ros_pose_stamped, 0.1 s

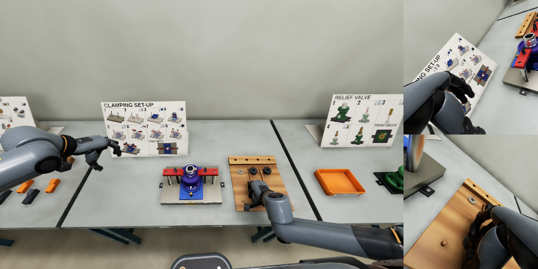R 372 -252 1, 0 -1 -100, 99 -14 0, 10, tips 17 27 107, 25 63 109, 6 44 68, -13 41 61. L 459 321 223, 0 0 -100, -85 53 0, 57, tips 17 -10 124, 27 -84 125, 6 -84 125, -13 -40 67. Base. Head -4 47. Camera 130 -5 689, 68 -4 -73, -6 -100 0
right_pose: {position: {x: 0.3720, y: -0.2522, z: 0.0012}, orientation: {x: 0.754, y: 0.657, z: -0.004, w: 0.002}}
right_gripper: {position: 0.0103}
right_thumb: {thumb_x: 0.0172, thumb_y: 0.0269, thumb_z: 0.1071}
right_index: {index_x: 0.0254, index_y: 0.0633, index_z: 0.1089}
right_middle: {middle_x: 0.0056, middle_y: 0.0442, middle_z: 0.0679}
right_ring: {ring_x: -0.0133, ring_y: 0.0410, ring_z: 0.0606}
left_pose: {position: {x: 0.4590, y: 0.3207, z: 0.2225}, orientation: {x: 0.487, y: -0.873, z: 0.000, w: 0.001}}
left_gripper: {position: 0.0573}
left_thumb: {thumb_x: 0.0166, thumb_y: -0.0099, thumb_z: 0.1238}
left_index: {index_x: 0.0269, index_y: -0.0837, index_z: 0.1248}
left_middle: {middle_x: 0.0056, middle_y: -0.0837, middle_z: 0.1248}
left_ring: {ring_x: -0.0131, ring_y: -0.0400, ring_z: 0.0667}
base: {forward: 0.0000, left: 0.0000, turn_left: 0.000}
head: {pan: -0.064, tilt: 0.819}

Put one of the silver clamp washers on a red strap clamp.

right_pose: {position: {x: 0.3721, y: -0.2522, z: 0.0071}, orientation: {x: 0.754, y: 0.657, z: -0.004, w: 0.002}}
right_gripper: {position: 0.0000}
right_thumb: {thumb_x: 0.0172, thumb_y: 0.0299, thumb_z: 0.1061}
right_index: {index_x: 0.0244, index_y: 0.0583, index_z: 0.1069}
right_middle: {middle_x: 0.0056, middle_y: 0.0441, middle_z: 0.0675}
right_ring: {ring_x: -0.0132, ring_y: 0.0412, ring_z: 0.0604}
left_pose: {position: {x: 0.4591, y: 0.3208, z: 0.2225}, orientation: {x: 0.487, y: -0.873, z: 0.000, w: 0.001}}
left_gripper: {position: 0.0572}
left_thumb: {thumb_x: 0.0167, thumb_y: -0.0094, thumb_z: 0.1238}
left_index: {index_x: 0.0268, index_y: -0.0839, index_z: 0.1248}
left_middle: {middle_x: 0.0056, middle_y: -0.0842, middle_z: 0.1248}
left_ring: {ring_x: -0.0131, ring_y: -0.0399, ring_z: 0.0668}
head: {pan: -0.065, tilt: 0.819}
